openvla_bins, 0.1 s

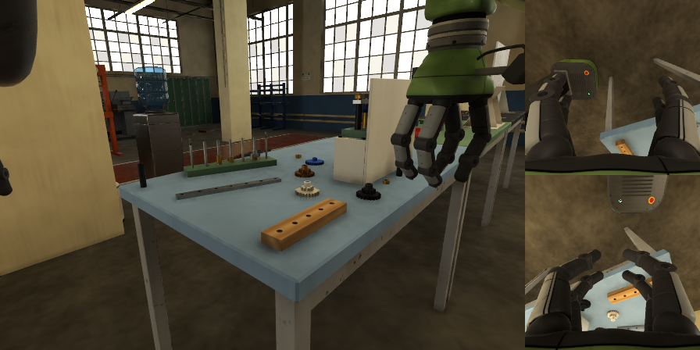R 234 -6 386, 3 96 28, -94 12 -32, 30, tips 18 -23 147, 18 23 147, -18 23 147, -18 -22 146. L -329 34 299, 3 96 27, -34 -25 91, 126, tips 18 74 147, 18 -74 147, -18 -74 147, -18 74 147. Base. Camera 1118, -3 -96 -27

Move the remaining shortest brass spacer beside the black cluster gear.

128 128 128 128 128 128 61 128 128 128 128 128 128 128 128 128 128 128 128 128 128 128 128 128 128 255 128 128 128 128 128 128 128 128 128 128 128 128 126 107 135
